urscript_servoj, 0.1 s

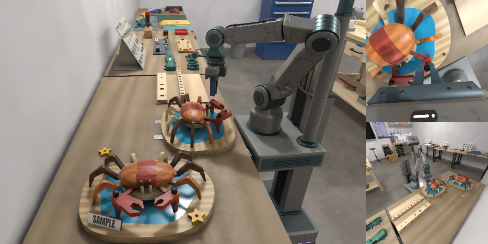R joints 73 -38 53 129 30 78 -4, 326 35 131, 0 0 -100, -50 -87 0, 15. Torso joints 393. Base. Camera 594 1050 593, -12 -86 -50, -99 14 0
servoj([1.2783, -0.6646, 0.9211, 2.2560, 0.5237, 1.3605, -0.0774])
rq_move(221)
set_torso([0.393])
set_base([0.000, 0.000, 0.0000])

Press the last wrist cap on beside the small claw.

servoj([1.2786, -0.6643, 0.9229, 2.2583, 0.5249, 1.3570, -0.0774])
rq_move(255)
set_base([0.000, 0.000, -0.0002])
